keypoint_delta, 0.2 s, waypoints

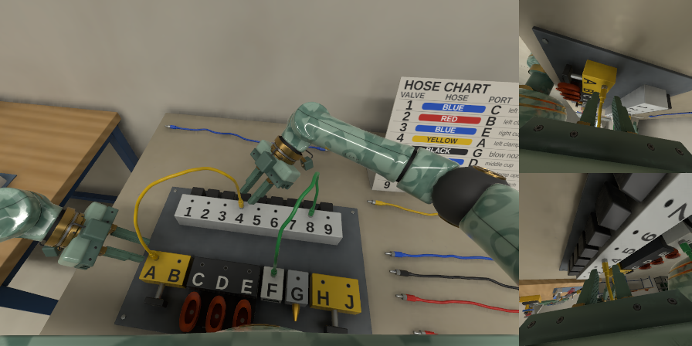R -23 487 302, -60 71 -38, 53 0 -84, 25. L -251 501 174, 70 71 -4, 6 0 100, 25. Base. Head 0 53. Camera 584, 0 80 60, 100 0 0

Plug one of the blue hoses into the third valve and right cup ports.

R527473515507509505507509505 L478471521495506498493506498 B500500500
